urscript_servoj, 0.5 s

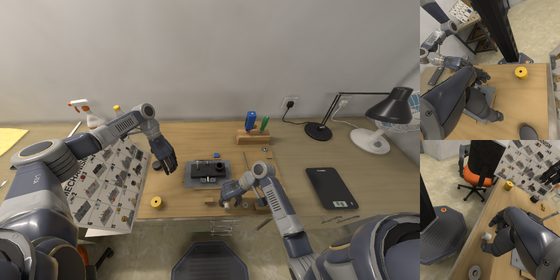R joints 72 11 -82 91 50 -95 -72, 315 -94 62, -21 0 -98, 1 100 0, 26, tips 15 18 124, 15 76 125, 6 43 74, -10 40 66, -22 39 60. L joints 32 74 -95 55 110 -98 -117, 469 198 170, -4 7 -100, 78 62 2, 88, tips 15 5 124, 21 -98 125, 4 -98 125, -13 -99 122, -27 -96 107. Torso joints 672. Base. Head -2 50. Camera 110 -2 759, 64 -2 -77, -3 -100 0
servoj([1.2503, 0.1921, -1.4316, 1.5955, 0.8658, -1.6583, -1.2576]) # right
rq_move(185) # right
set_thumb([0.015, 0.018, 0.124]) # right
set_index([0.015, 0.076, 0.125]) # right
set_middle([0.006, 0.043, 0.074]) # right
set_ring([-0.010, 0.040, 0.066]) # right
set_little([-0.022, 0.039, 0.060]) # right
servoj([0.5634, 1.2966, -1.6607, 0.9597, 1.9157, -1.7039, -2.0424]) # left
rq_move(21) # left
set_thumb([0.015, 0.005, 0.124]) # left
set_index([0.021, -0.098, 0.125]) # left
set_middle([0.004, -0.098, 0.125]) # left
set_ring([-0.013, -0.099, 0.122]) # left
set_little([-0.027, -0.096, 0.107]) # left
set_torso([0.672])
set_base([0.000, 0.000, 0.0000])
set_head([-0.0330, 0.8713])

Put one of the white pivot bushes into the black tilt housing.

servoj([1.2470, 0.1907, -1.4354, 1.5812, 0.8612, -1.6477, -1.2723]) # right
rq_move(186) # right
set_middle([0.006, 0.044, 0.074]) # right
set_ring([-0.010, 0.040, 0.065]) # right
set_little([-0.021, 0.039, 0.059]) # right
rq_move(20) # left
set_index([0.021, -0.098, 0.126]) # left
set_little([-0.028, -0.099, 0.105]) # left
set_base([0.000, 0.000, 0.0006])
set_head([-0.0318, 0.8713])
